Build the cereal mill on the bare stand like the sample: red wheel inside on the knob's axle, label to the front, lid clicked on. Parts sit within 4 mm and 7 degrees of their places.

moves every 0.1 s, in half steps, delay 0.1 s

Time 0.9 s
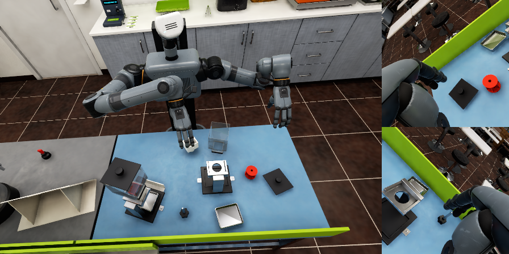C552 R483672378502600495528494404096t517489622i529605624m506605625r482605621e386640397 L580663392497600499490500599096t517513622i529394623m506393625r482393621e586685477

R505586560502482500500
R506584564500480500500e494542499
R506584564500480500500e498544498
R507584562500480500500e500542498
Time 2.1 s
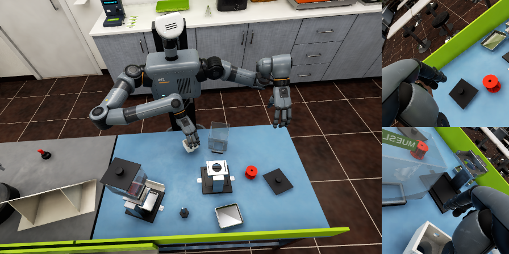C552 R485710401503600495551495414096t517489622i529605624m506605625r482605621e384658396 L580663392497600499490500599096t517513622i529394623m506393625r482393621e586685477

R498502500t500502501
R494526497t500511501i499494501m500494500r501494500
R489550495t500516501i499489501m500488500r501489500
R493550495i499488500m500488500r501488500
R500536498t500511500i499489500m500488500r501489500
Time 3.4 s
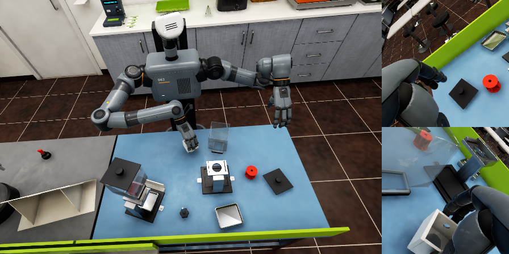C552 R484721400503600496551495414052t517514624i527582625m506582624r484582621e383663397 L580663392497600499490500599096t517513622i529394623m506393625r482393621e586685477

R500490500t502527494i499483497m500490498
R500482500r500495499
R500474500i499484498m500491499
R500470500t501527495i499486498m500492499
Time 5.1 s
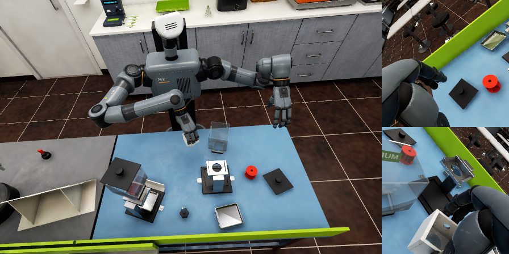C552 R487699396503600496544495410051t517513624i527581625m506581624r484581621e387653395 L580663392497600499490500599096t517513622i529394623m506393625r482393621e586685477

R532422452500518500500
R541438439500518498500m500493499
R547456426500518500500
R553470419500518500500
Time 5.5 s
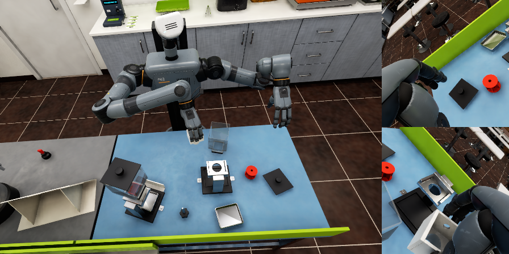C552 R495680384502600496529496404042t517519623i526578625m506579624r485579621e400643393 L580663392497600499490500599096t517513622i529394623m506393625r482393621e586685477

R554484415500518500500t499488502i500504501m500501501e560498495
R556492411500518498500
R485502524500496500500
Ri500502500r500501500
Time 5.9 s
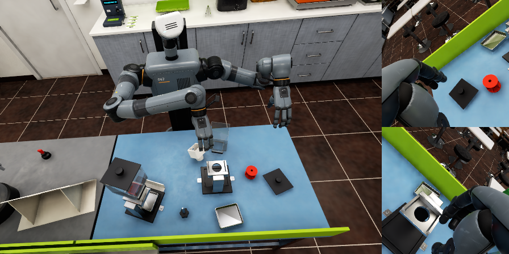C552 R506677367501600498518498402041t517519624i526576625m506577625r485577621e408642392 L581664392497600499490500599096t517513622i529394623m506393625r482393621e586685477

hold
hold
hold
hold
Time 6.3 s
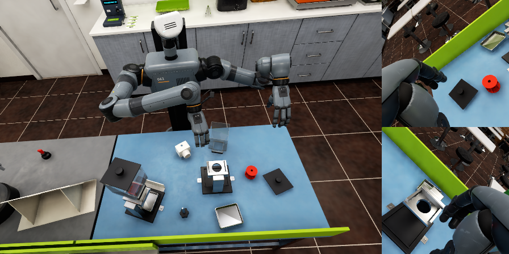C552 R501677375501600497523497403045t517516624i526577625m506578625r485578621e405642393 L580663392497600499490500599096t517513622i529394623m506393625r482393621e586685477

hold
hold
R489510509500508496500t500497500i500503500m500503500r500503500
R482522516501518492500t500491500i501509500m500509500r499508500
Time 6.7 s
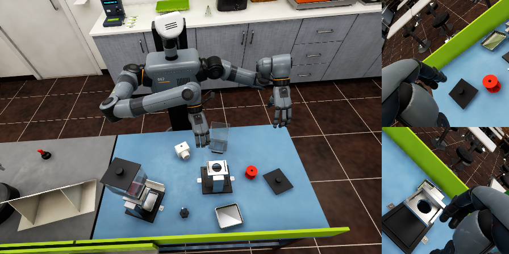C552 R501678375501600497522497403045t517516624i526577625m506578625r485578621e404642392 L580663393497600499490500599096t517513622i529394623m506393625r482393621e586685477

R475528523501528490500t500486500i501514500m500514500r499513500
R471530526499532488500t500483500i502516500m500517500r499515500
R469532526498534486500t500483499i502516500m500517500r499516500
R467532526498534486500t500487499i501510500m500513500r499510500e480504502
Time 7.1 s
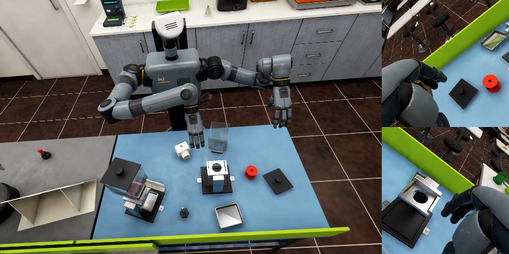C552 R495684380509599495500495400078t517499624i528594625m506594625r483593621e400646393 L580663392497600499490500599096t517513622i529394623m506393625r482393621e586685477

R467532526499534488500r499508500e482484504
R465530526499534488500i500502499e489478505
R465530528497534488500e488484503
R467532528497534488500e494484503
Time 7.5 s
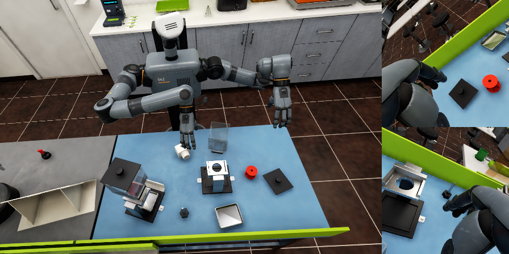C552 R488690384518598490474495404096t517490623i529601625m506604625r482604621e396643393 L580663392497600499490500599096t517513622i529394623m506393625r482393621e586685477

R467534526495534489500e500484502
R467534526493534491500e508482501
R469532526493534491500e514482500
R471532526493534491500e518488498
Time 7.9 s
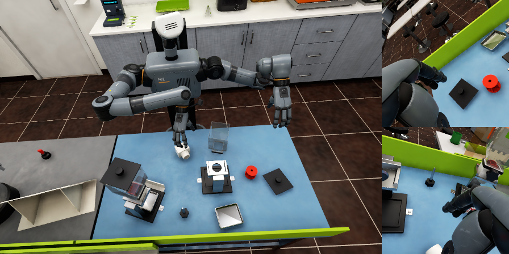C552 R480698390522595480450494414095t517490623i528599626m506604625r482604621e397639394 L580663392497600499490500599096t517513622i529394623m506393625r482393621e586685477

R469534526493534491500e520488498
R469536528493534491500e530492498
R469536530491534491500e536496498
R469534530489534493500e538496495
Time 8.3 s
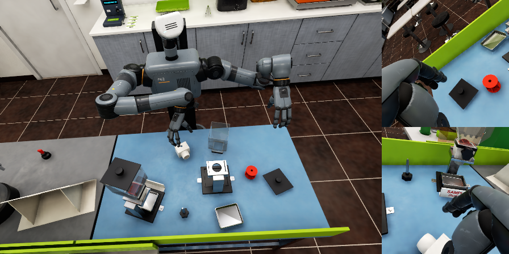C552 R474704394523593470431494428095t517490623i528599626m506604625r482604621e401638394 L580663392497600499490500599096t517513622i529394623m506393625r482393621e586685477

R469532528489534493500e540500497
R473532527489534493500e546502498
R480536519491526495500e544500501
R489538509496518498500e538498501
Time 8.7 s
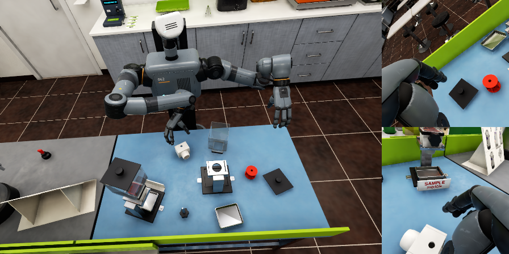C552 R467711399519588457415493448095t517490623i528599626m506604625r482604621e410638393 L580663392497600499490500599096t517513622i529394623m506393625r482393621e586685477

R496536502498510500500e532500502
R500530500e522500501
R500516498
hold
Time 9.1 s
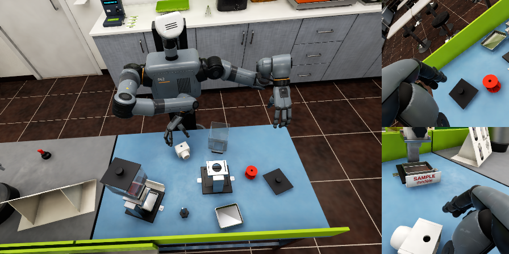C552 R465719400516587453411492456095t517490623i528599626m506604625r482604621e418638393 L580663392497600499490500599096t517513622i529394623m506393625r482393621e586685477

R498500500
hold
R502502500t500505501i500501499m500498500r500498500
R505516493500500498500i500500499m500496500r500496500e508494501
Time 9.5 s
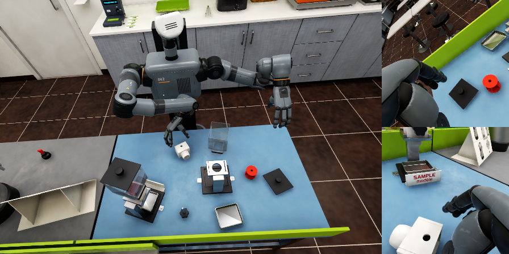C552 R465719400516587453411493456095t517490623i528599626m506604625r482604621e418638393 L580663392497600499490500599096t517513622i529394623m506393625r482393621e586685477

R510532485500500496500i500500499m500496500r500496500e523488505
R512538482t500504501i500504499m500501500r500497500e533486508
R512538482t500508501i500502499m500499500e531490506
R508530485t499500500i500504498m500501500e521500504
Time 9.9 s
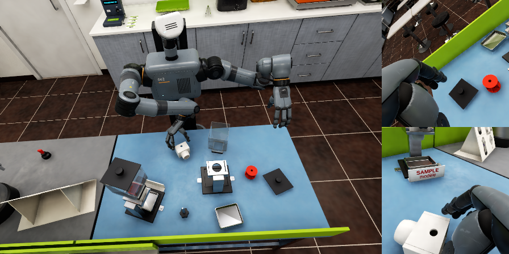C552 R467726397517587453411494456087t517496624i528597626m506602625r483599621e424636395 L580663392497600499490500599096t517513622i529394623m506393625r482393621e586685477

R503522490t500503501m500498500
R499512494t500507501i501500500m500496500
Rt500510501r500497500
Rt500510501i500498500m500497500
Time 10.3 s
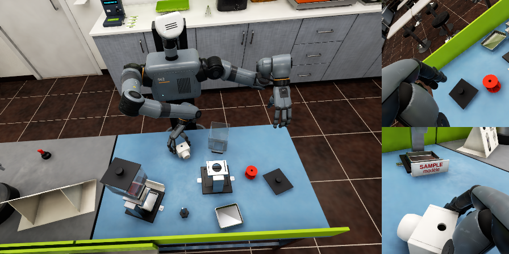C552 R468730395517587453410494456080t517501625i528595627m506599625r483599621e425637395 L580663392497600499490500599096t517513622i529394623m506393625r482393621e586685477

Rt500505500i500498500r500497500
Rt500504500i500496500m500498500r500498500
Rt501514500i500492501m500496500
R502502498t501523500i499489501m500494500
Rt501524499
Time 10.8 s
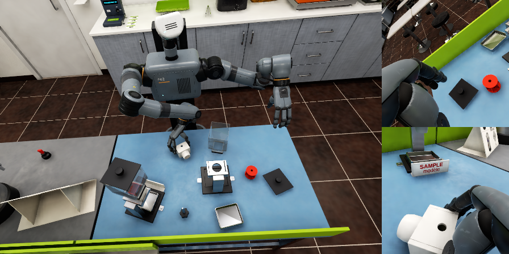C552 R468730395517587453410494456074t516503625i528593627m506594625r483595621e425637395 L580663392497600499490500599096t517513622i529394623m506393625r482393621e586685477

Rt502525499i499488500m500495500r500497500
hold
Rt503524498i499487499m500497500r500497500
R500500500500500500500t502523497i499488499m500495499r500497500
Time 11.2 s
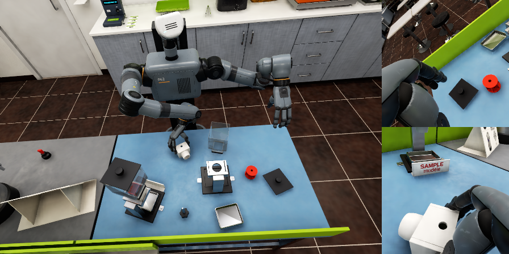C552 R468730395518587453411494456065t516508625i527590627m506591625r483593621e425637395 L580663392497600499490500599096t517513622i529394623m506393625r482393621e586685477

Ri499486499m500493499r500497500
R500492500t502522497i499484499m500490499r500496500
R500482500t503524497i499484499r500496500
R500474498
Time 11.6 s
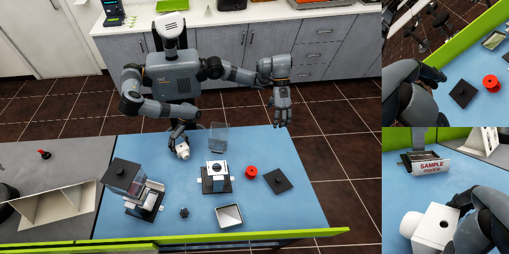C552 R468730395518587453411495456064t516509624i527590626m506591624r484589621e425636395 L580663392497600499490500599096t517513622i529394623m506393625r482393621e586685477

R500470498
R500474500
R502480500
R500490498
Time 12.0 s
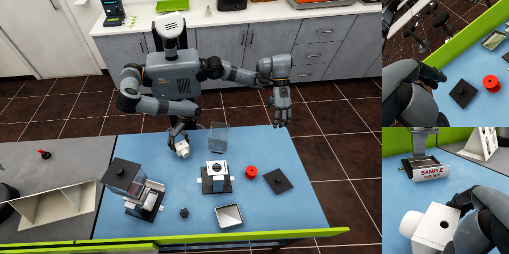C552 R469723395518587453411495456064t516509624i527589625m506590624r484587621e422632395 L580663392497600499490500599096t517513622i529394623m506393625r482393621e586685477

hold
hold
hold
R502482500498496504500
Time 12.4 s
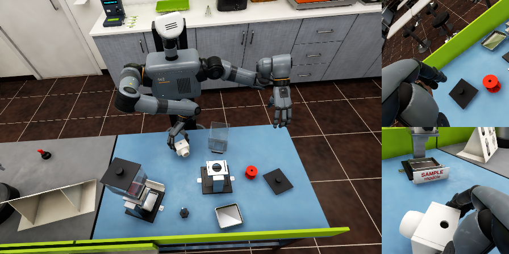C552 R469723394518587453411494456064t516509624i527589625m506590624r484587621e422632395 L580663392497600499490500599096t517513622i529394623m506393625r482393621e586685477

R504464500499490508500
R507458495496484517500
R509460491495478523500
R509462493493474527500e532446528
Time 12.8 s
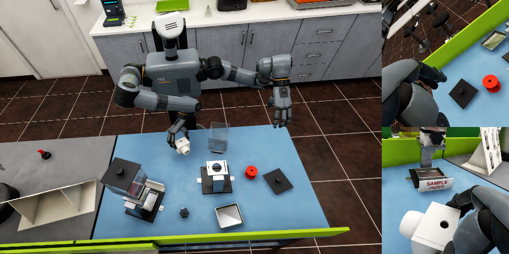C552 R470715393513587453418483446064t516509624i527589625m506590624r484587621e424625398 L580663392497600499490500599096t517513622i529394623m506393625r482393621e586685477

R509462493493474527500e535440536
R511460493493474527500e524450531
R511460493493474527500
R511462491493474525500
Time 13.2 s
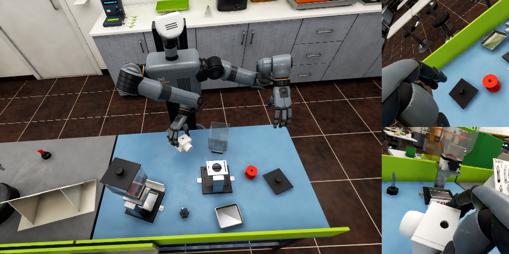C552 R473706392505587450435465432064t516509624i527589625m506590624r484587621e429614405 L581663393497600499490500599096t517513622i529394623m506393625r482393621e586685477

R511462493493474525500
R511460495493476527500
R509458493493476527500
R511460491493474525500
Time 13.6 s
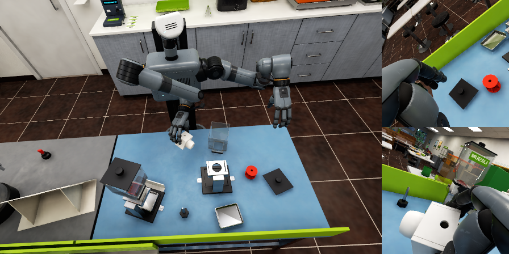C552 R475698391497584446458450424064t516509624i527589625m506590624r484587621e430606410 L580663392497600499490500599096t517513622i529394623m506393625r482393621e586685477

R513462490493474525500
R513466488493474527500
R514470486493474527500
R518470484493474525500
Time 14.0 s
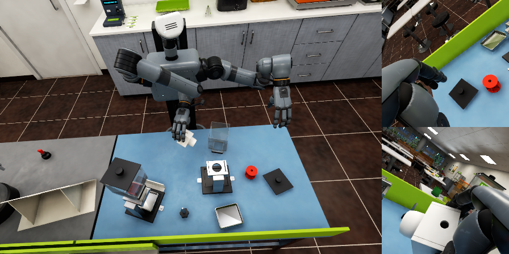C552 R478691389492581442482441421064t516509624i527589625m506590624r484587621e430601414 L580663392497600499490500599096t517513622i529394623m506393625r482393621e586685477

R520470481493474525500
R520474479493474527500
R520476479493476527500
R524480479493476525500
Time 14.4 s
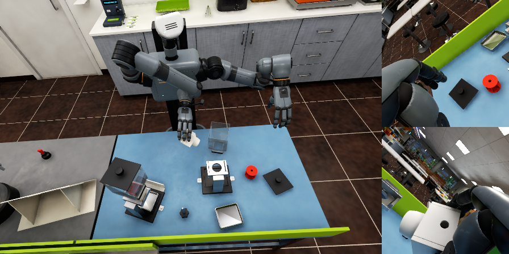C552 R483685384488575435513436424064t516509624i527589625m506590624r484587621e428595420 L580663392497600499490500599096t517513622i529394623m506393625r482393621e586685477

R525482477493474525500e491492505
R525484475493474527500e488494501
R525488473493474525500
R527488473493474525500
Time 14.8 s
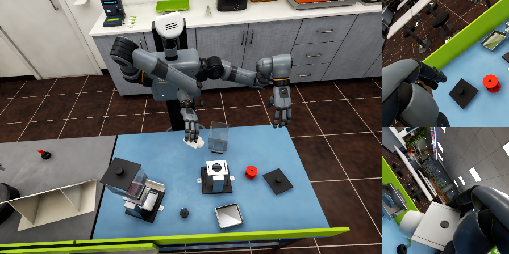C552 R488682379486569429540438432064t516509624i527589625m506590624r484587621e427593422 L580663392497600499490500599096t517513622i529394623m506393625r482393621e586685477

R529490474493474527500
R529492474495474527500
R529496472495474525500
R527498471493474525500
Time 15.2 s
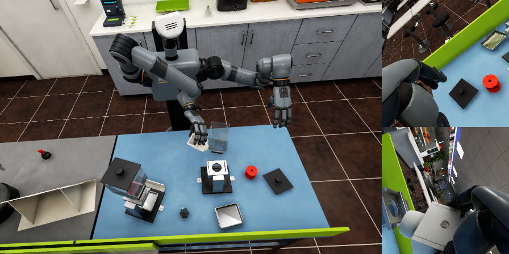C552 R495681373487563423564446445064t516509624i527589625m506590624r484587621e427592423 L580663392497600499490500599096t517513622i529394623m506393625r482393621e586685477

R527500471493474525500
R529500472493474525500
R529502474493474527500
R527502475495474525500
